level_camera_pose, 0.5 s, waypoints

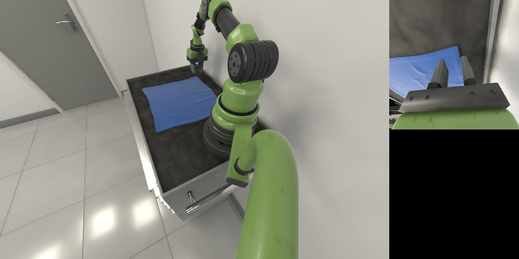R 12 343 704, -2 100 2, 91 1 42, 30. Camera 401, 0 78 63, 100 0 0
R503586426498600502591501542030

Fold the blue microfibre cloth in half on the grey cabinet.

R505587428498600504591500541030
